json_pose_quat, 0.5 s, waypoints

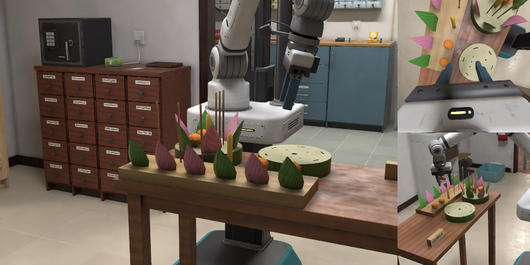R 536 345 189, 0 -24 -97, -91 -39 10, 56. Base. Camera 1652 672 388, -87 -43 -23, -44 90 -1
{"arm": {"position": [0.536, 0.345, 0.189], "rotation": [0.103, 0.833, -0.540, 0.065], "gripper": 0.056}, "base": [0.000, 0.000, 0.000]}

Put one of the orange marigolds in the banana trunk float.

{"arm": {"position": [0.592, 0.400, 0.096], "rotation": [0.115, 0.700, -0.695, 0.117]}}
